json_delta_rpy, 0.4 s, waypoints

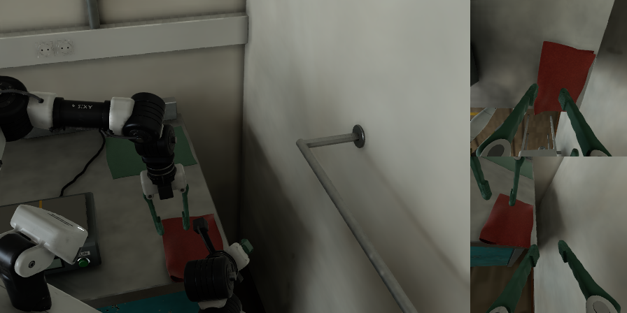R 595 -77 1002, 78 22 -58, 58 -58 57, 43. L 637 124 959, 2 -11 -99, 66 -74 10, 47. Camera -129 -471 1878, 70 39 -59, 49 -87 2

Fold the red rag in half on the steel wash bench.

{"right": {"position": {"x": 0.5, "y": 0.1, "z": -0.4}, "rotation": {"roll": 0.0, "pitch": 0.1, "yaw": 0.0}}, "left": {"position": {"x": -8.6, "y": -3.4, "z": -63.1}, "rotation": {"roll": 4.7, "pitch": 0.5, "yaw": 0.0}}}
